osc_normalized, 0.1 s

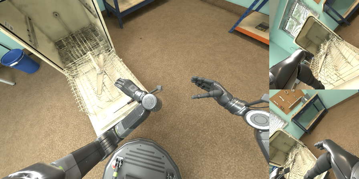R 561 -192 374, 10 97 -24, 98 -14 -15, 96, tips 15 -12 123, 21 106 124, 4 106 125, -13 107 122, -28 104 102. L 536 167 308, 13 55 -83, -59 -63 -51, 96, tips 16 12 123, 22 -106 124, 4 -107 125, -12 -106 122, -28 -102 103. Camera 328 17 800, 39 17 -91, 18 -98 -11

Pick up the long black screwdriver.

[0.000, 0.000, 0.000, 0.000, 0.000, 0.000, -1.00, 0.000, 0.000, 0.000, 0.000, 0.000, 0.000, 0.000, 0.000, 0.000, 0.000, 0.000, 0.000, 0.000, 0.000, 0.000, -0.020, -0.020, -0.001, -0.007, 0.034, -0.004, -1.00, 0.000, 0.000, 0.000, 0.000, 0.000, 0.000, 0.000, 0.000, 0.000, 0.000, 0.000, 0.000, 0.000, 0.000, 0.000]
